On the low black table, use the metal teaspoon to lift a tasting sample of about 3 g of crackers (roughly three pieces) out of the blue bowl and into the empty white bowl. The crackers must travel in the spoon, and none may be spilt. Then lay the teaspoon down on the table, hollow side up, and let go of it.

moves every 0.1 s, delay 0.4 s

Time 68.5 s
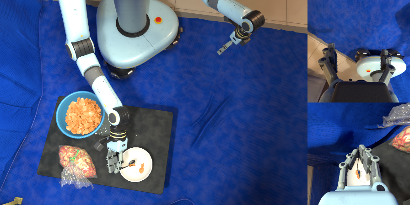C572 R463744261490551414423551539003e429705376 L593749402491599512419500441104e552708459

R496506508494506485500
R499503503498502494500
hold
R500500500
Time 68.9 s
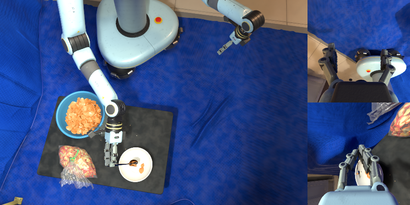C572 R459745266491539408453579538003e423707384 L593749402491599512419500441104e552708459

hold
hold
hold
hold
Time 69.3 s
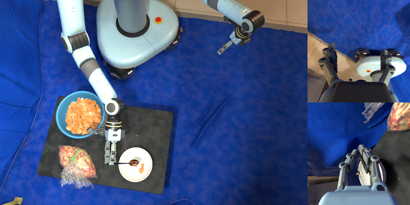C572 R459746268492536407461585537003e423708387 L593749402491599512419500441104e552708459

R500499501
R497492503
R492483508501500501500
R481477519502500503500
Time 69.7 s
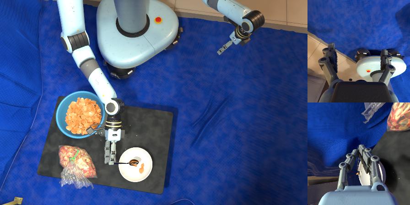C572 R458746268492537407461585537003e422708387 L593749402491599512419500441104e552708459

R471476531503500505500
R465479538504500506500
R463484540504500507500
R461490542504500507500
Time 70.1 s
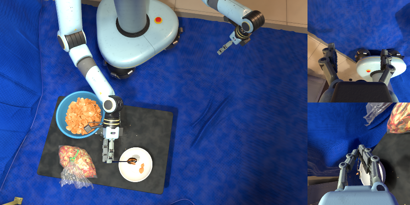C572 R456741270491538408460584538003e419707388 L593749402491599512419500441104e552708459

R460493542505500507500
R460496542505500508500
R460500542505500508500
R459504543505501507500
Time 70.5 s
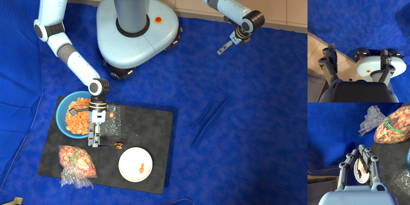C572 R441733287488542410453577542003e398701395 L593749402491599512419500441104e552708459

R460508542505501507500
R464516537504500507500
R470522530503500505500
R481521519502501503500
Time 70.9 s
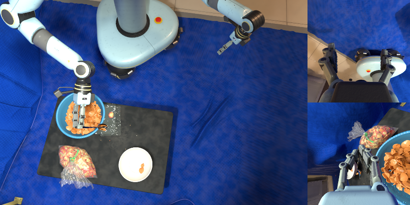C572 R425732305485547413445569547003e375684400 L593749402491599512419500441104e552708459

R492516510
R497510503501500501500
R499504501
hold
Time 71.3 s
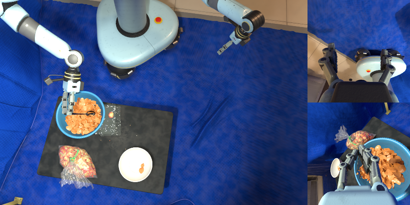C572 R411739320481551416440562551003e365670403 L593749402491599512419500441104e552708459

hold
hold
hold
R501516497504499502500
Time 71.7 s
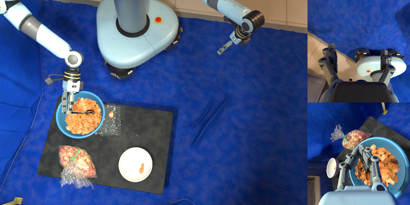C572 R410742321480551416439560552003e366672408 L593749402491599512419500441104e552708459

R502531494507497504500
R502532494507496504500
R500523496506496504500
R497513498505497504500
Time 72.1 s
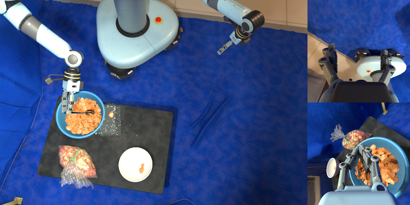C572 R410743321480552417439560552003e366672408 L593749402491599512419500441104e552708459

R492505500503498503500
R486501502502498503500
R481501503501498503500
R478500503501499503500
